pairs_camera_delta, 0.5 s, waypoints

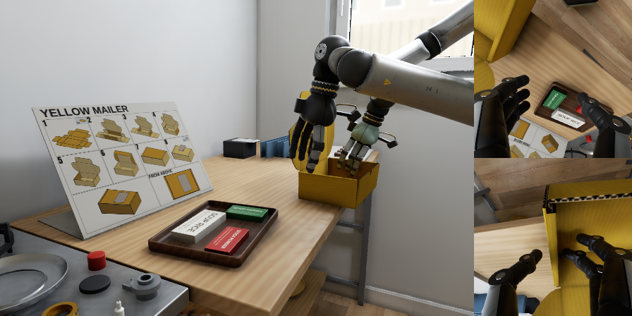R 367 23 1072, -29 88 37, -55 17 -82, 30, tips 0 -26 145, 23 44 146, 0 21 147, -23 44 147. L 159 3 763, -19 95 26, 2 27 -96, 73, tips 0 47 145, 23 -44 147, 0 -44 147, -23 -44 146. Base. Camera 1138, -1 -98 -20

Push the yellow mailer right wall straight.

R: position x=-61 y=-1 z=+12 rotation rx=-0.1 ry=-2.5 rz=-0.1 grip=-16 thumb thumb_x=+0 thumb_y=+6 thumb_z=+0 index index_x=+0 index_y=+0 index_z=+0 middle middle_x=+0 middle_y=-9 middle_z=+0 ring ring_x=+0 ring_y=+1 ring_z=+0 | L: position x=-129 y=+12 z=-54 rotation rx=+2.5 ry=-37.7 rz=-13.8 grip=-1 thumb thumb_x=+0 thumb_y=-1 thumb_z=+0 index index_x=+0 index_y=+0 index_z=+0 middle middle_x=+0 middle_y=+1 middle_z=+0 ring ring_x=+0 ring_y=+0 ring_z=+0 | base forward=+0 left=+0 turn_left=+0.0
